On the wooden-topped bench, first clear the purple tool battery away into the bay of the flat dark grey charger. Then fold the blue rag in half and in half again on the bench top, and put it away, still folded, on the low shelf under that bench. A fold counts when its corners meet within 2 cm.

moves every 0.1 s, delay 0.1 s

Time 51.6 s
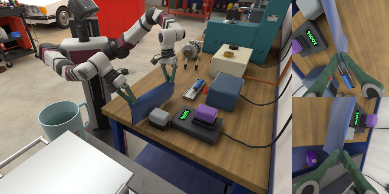C536 R490615393562574476555436446003e407595435 L532614436513597479429524567002e511551505

hold
hold
hold
hold
hold
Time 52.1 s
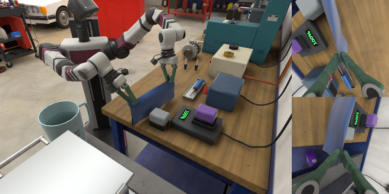C536 R490615393562574476555436446003e407595435 L532614436513597480429524567002e511551505

hold
hold
hold
hold
hold
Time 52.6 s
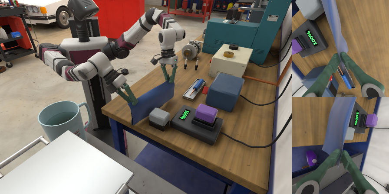C536 R490615393562574476555436446003e407595435 L532614436513597480429524567002e511551505

hold
hold
hold
hold
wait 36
R496503504502500502500 L496502504
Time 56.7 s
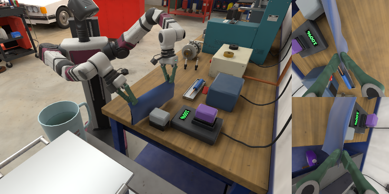C536 R490615393562574476555436446003e407595435 L532614436513597480429524567002e511551505

R492505508504499505500 L492505508501500499500
R490507510506499507500 L489507510
R489509510507499507500 L488509511502500499500
R488512511507499508500 L488512511
R487514512507499508500 L487514511501499498500
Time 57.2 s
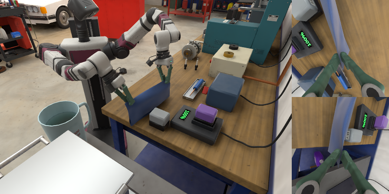C536 R485618397555582484562448441003e407595434 L527618441515597481430524567002e513551509

R487517513506500506500 L487517513499499496500
R486520513505500505500 L486520514497500495500
R486522513504500505500 L486522513497500495500
R487523512504499504500 L487522512497500495500
R488522511504499500500 L487521512497500495500
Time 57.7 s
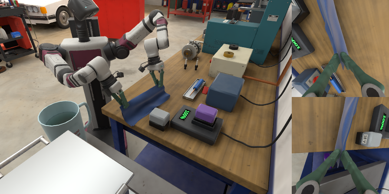C536 R478629404546589492567460437003e405606434 L519629448523595477432533565002e516555514

R488519510503498497500 L488519511497500496500
R489516510503498496500 L489517510498500498500
R491514509503498496500 L491515509498500499500
R492513507502498497500 L492513508498500498500
R493511506502499497500 L493511507498500498500
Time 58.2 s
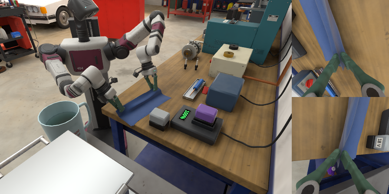C536 R471639410552586499566459437003e401626437 L513640454529591471434541563002e516555514

R496506503 L496506504
R499502501
hold
hold
hold
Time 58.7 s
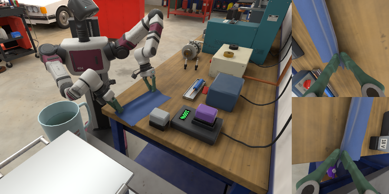C536 R470641411553585500566459437003e400629438 L512642455529591471434542563002e515554512

hold
hold
hold
L501499500
hold
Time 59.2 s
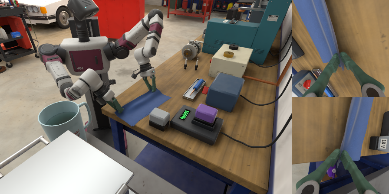C536 R470641411553585500566459437003e400629438 L512641455530591470435542563002e515554513

L500500500
hold
hold
hold
hold
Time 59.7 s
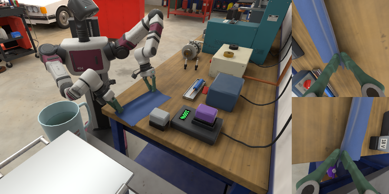C536 R470641411553585500566459437003e400629438 L512641455530591471435542563002e515554513

hold
hold
hold
hold
hold
hold
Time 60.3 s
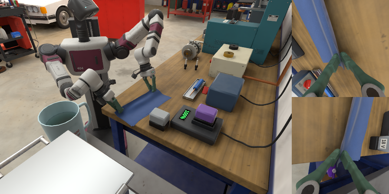C536 R470641411553585500566459437003e400629438 L512641455530591470435542563002e515554513

hold
hold
hold
hold
hold
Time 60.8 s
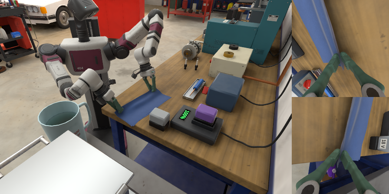C536 R470641411553585500566459437003e400629438 L512641455530591470434542563002e515554513

hold
hold
hold
hold
hold
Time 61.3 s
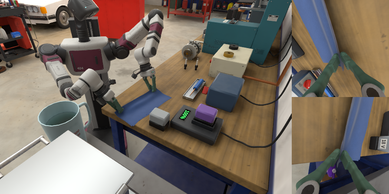C536 R470641411553585500566459437003e400629438 L512641455530591470435542563002e515554513

hold
hold
hold
hold
hold
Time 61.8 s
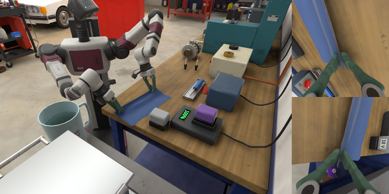C536 R470641411553585500566459437003e400629438 L512641455530591470435542563002e515554513

hold
hold
hold
L501500500500500500500
hold
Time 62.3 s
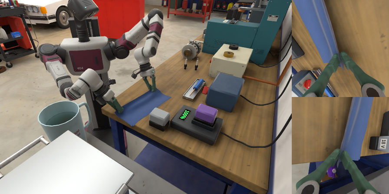C536 R470641411553585500566459437003e400629438 L512641455530591471435542563002e515554512

hold
hold
hold
hold
hold
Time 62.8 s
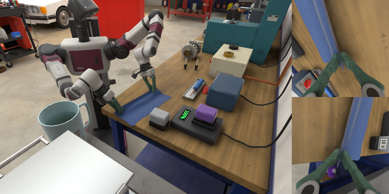C536 R470641411553585500566459437003e400629438 L512641455530591470435542563002e516554513

hold
L499500500500500500500
hold
hold
L501501500
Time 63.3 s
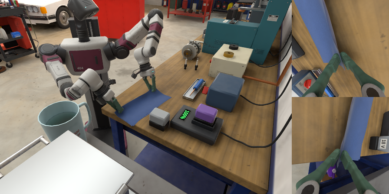C536 R470641411553585500566459437003e400629438 L512641455530590470435543563002e515554513

hold
hold
hold
hold
hold
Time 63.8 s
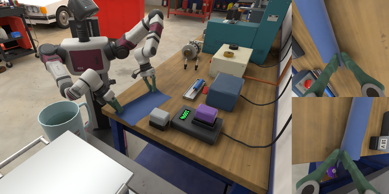C536 R470641411553585500566459437003e400629438 L512641455530590470435543563002e515554513

hold
hold
hold
hold
hold
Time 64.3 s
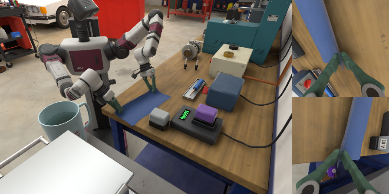C536 R470641411553585500566459437003e400629438 L512641455530590470435543563002e515554513

hold
hold
hold
hold
hold
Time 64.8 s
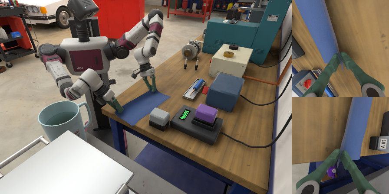C536 R470641411553585500566459437003e400629438 L512641455530590470435543563002e515554513

hold
R499499500500500500537 L499499501500500500538
R498497501 L499497502
R498496502 L499496502
R499496502 L498496501
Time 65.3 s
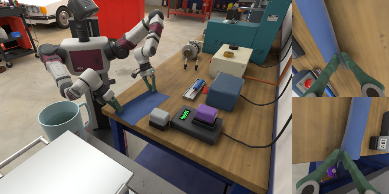C536 R470640411553585500566459437003e400629438 L512641455530590470435543563005e516555514

R499497502 L498496501
R497496502 L498496502
R495488504502498498500 L496489504500499499500
R493480506503497497500 L494481506501499497500
R487477504503498495500 L493478506501499497500
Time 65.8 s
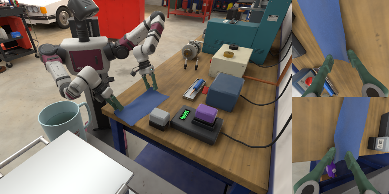C536 R468636413554584503566459437036e399627436 L510636457531590470435543562040e517556518

R480479501503498493500 L493480506501498497540
R469482494503499492500 L496488503
R458485489503499490500
R452490491503499490500
R449495496502498491500
